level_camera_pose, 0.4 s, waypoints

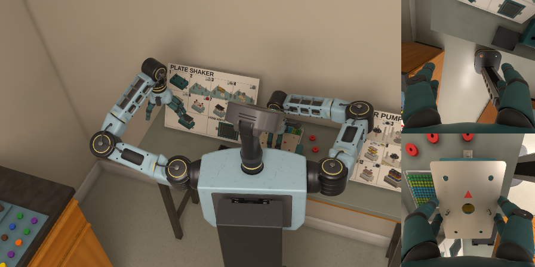R 126 1521 1271, 0 100 0, -37 0 -93, 98, tips 19 -57 131, 19 57 131, -19 57 132, -19 -57 132. L -293 1293 1254, 0 100 0, 99 0 -12, 112, tips 19 66 131, 19 -66 131, -19 -66 131, -19 66 131. Base. Camera 1638, -9 75 66, 99 12 0
R532880568500600500463500407098t500500500i500500500m500500500r500500500 L427823564500600500599500488112t500500500i500500500m500500500r500500500 B500500500

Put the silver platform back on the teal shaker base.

R532881568500600500463500407083t500524502i500462500m500463501r500536501
